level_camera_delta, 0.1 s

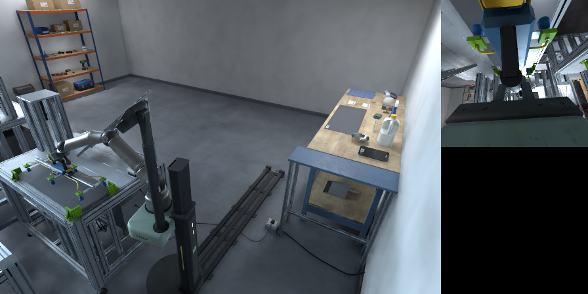R -1131 983 1520, -62 68 39, -53 0 -85, 25. Base. Camera 1144, 0 50 86, 100 0 0

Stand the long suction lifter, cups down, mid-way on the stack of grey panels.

R463501521501500502475 B500500500
